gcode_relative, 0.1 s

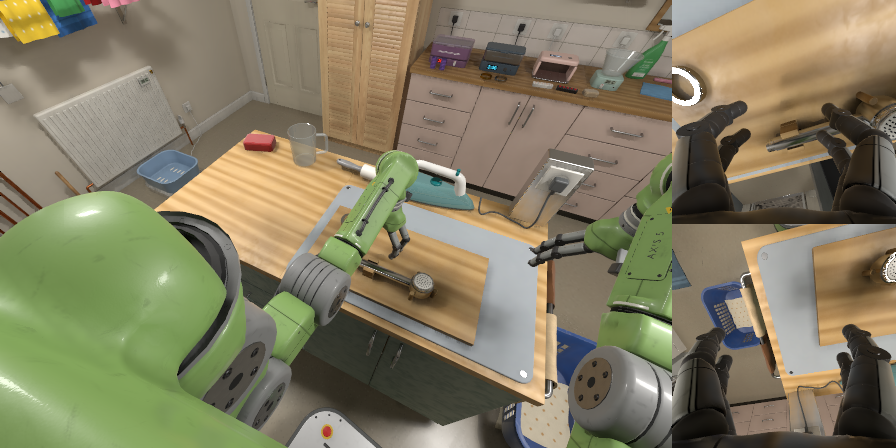R 610 -168 235, 1 1 -100, 0 100 1, 126, tips 18 -74 147, 18 74 147, -18 74 147, -18 -74 147. L 557 226 88, -1 -1 -100, -19 -98 1, 83, tips 18 50 147, 18 -49 147, -18 -49 147, -18 49 147. Base. Camera 97 46 727, 52 39 -76, 60 -80 0

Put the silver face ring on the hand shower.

T2 G91 G1 X8.5 Y21.6 Z-3.0 A0.0 B0.0 C0.0 S83.3
